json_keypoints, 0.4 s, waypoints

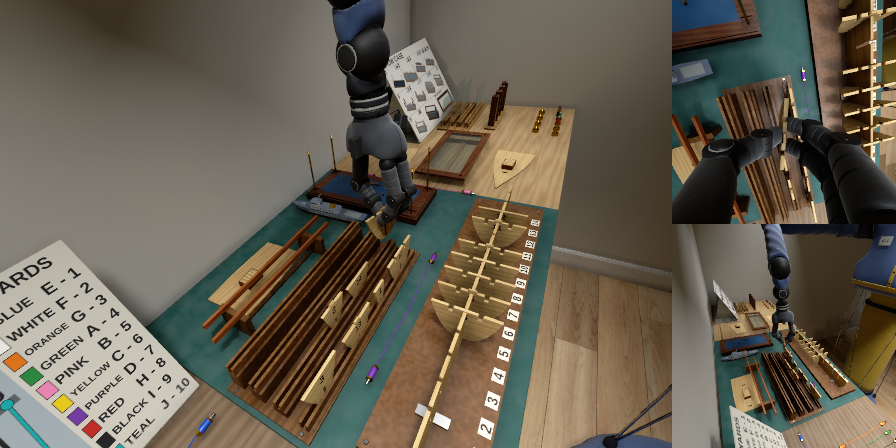R 700 -152 155, -9 5 -99, -88 46 10, 0, tips 0 -12 176, 15 9 178, -15 9 177. Base. Camera 571 337 509, 34 -73 -59, -93 -34 -12
{"arm": {"points": [710.7, -159.0, 274.4, 708.8, -157.0, 154.0, 691.2, -147.8, 156.1], "thumb": [0.0, -11.9, 175.6], "index": [15.2, 9.3, 177.5], "middle": [-15.2, 9.3, 177.4]}, "base": [0.0, 0.0, 0.000]}

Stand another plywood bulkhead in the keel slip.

{"arm": {"points": [655.8, -99.2, 286.3, 654.4, -96.8, 166.0, 643.2, -80.4, 168.1], "thumb": [0.0, 12.5, 162.4], "index": [15.2, -9.1, 168.9], "middle": [-15.2, -9.0, 168.7]}, "base": [0.0, -0.2, -0.001]}
